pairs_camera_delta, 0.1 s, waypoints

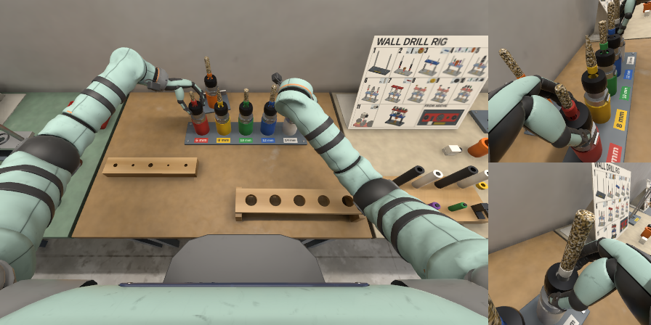R 173 -179 638, -16 4 99, 94 -29 17, 38, tips 12 12 104, 20 62 105, 5 62 105. L -158 -183 640, 35 70 62, -67 65 -36, 38, tips 13 -12 104, 20 -62 105, 6 -63 105. Base. Head 0 56. Camera 1396, 0 -49 -87

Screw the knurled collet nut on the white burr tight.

R: position x=-2 y=-1 z=+1 rotation rx=-0.4 ry=-0.8 rz=-1.6 grip=-14 thumb thumb_x=+1 thumb_y=+5 thumb_z=+0 index index_x=-1 index_y=-2 index_z=+0 middle middle_x=+0 middle_y=-2 middle_z=+0 | L: position x=-1 y=-1 z=+1 rotation rx=+0.0 ry=-0.5 rz=-0.9 grip=-15 thumb thumb_x=-2 thumb_y=-4 thumb_z=+0 index index_x=+0 index_y=+2 index_z=+0 middle middle_x=+0 middle_y=+2 middle_z=+0 | base forward=+0 left=+0 turn_left=+0.0
